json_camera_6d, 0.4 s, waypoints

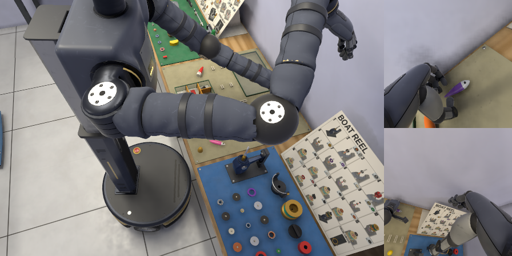R 350 -213 709, -3 53 85, 100 1 2, 96, tips 15 -12 123, 21 106 124, 4 106 125, -13 107 122, -28 104 102. L 444 -90 1233, 0 52 85, -97 21 -13, 16, tips 17 -25 106, 17 -69 108, 6 -43 74, -10 -40 66, -22 -39 59. Base. Camera 1764, 3 -53 -85
{"right": {"position": [0.350, -0.213, 0.709], "rotation": [-0.003, -0.850, 0.527, 1.000, 0.011, 0.024], "gripper": 0.096, "thumb": [0.015, -0.012, 0.123], "index": [0.021, 0.106, 0.124], "middle": [0.004, 0.106, 0.125], "ring": [-0.013, 0.107, 0.122], "little": [-0.028, 0.104, 0.102]}, "left": {"position": [0.444, -0.090, 1.233], "rotation": [0.248, 0.827, -0.505, -0.969, 0.211, -0.130], "gripper": 0.016, "thumb": [0.017, -0.025, 0.106], "index": [0.017, -0.069, 0.108], "middle": [0.006, -0.043, 0.074], "ring": [-0.010, -0.040, 0.066], "little": [-0.022, -0.039, 0.059]}, "base": [0.000, 0.000, 0.000]}

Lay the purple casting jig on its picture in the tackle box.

{"right": {"position": [0.349, -0.214, 0.710], "rotation": [-0.003, -0.849, 0.528, 1.000, 0.011, 0.024], "gripper": 0.096, "thumb": [0.015, -0.012, 0.123], "index": [0.021, 0.106, 0.124], "middle": [0.004, 0.106, 0.125], "ring": [-0.013, 0.107, 0.122], "little": [-0.028, 0.104, 0.102]}, "left": {"position": [0.444, -0.088, 1.237], "rotation": [0.247, 0.827, -0.505, -0.969, 0.211, -0.130], "gripper": 0.010, "thumb": [0.017, -0.029, 0.105], "index": [0.018, -0.065, 0.107], "middle": [0.006, -0.043, 0.073], "ring": [-0.010, -0.040, 0.066], "little": [-0.022, -0.039, 0.059]}, "base": [0.000, 0.000, 0.000]}
